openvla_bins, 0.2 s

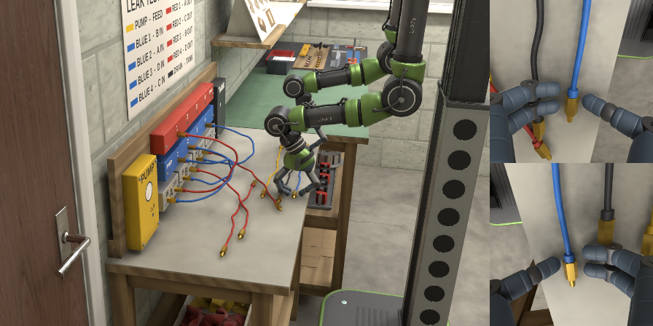R 217 -50 2018, -8 91 41, -97 -16 16, 23, tips 0 -20 129, 12 20 130, -12 20 130. L 148 96 1680, -8 91 41, 97 16 -16, 23, tips 0 20 128, 12 -20 131, -12 -20 131. Base. Camera 1614, 2 -92 -40

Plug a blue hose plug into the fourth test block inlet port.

128 128 128 128 128 128 49 128 128 128 128 128 128 128 128 128 129 129 128 128 128 128 49 128 128 128 128 128 128 128 128 128 128 128 128
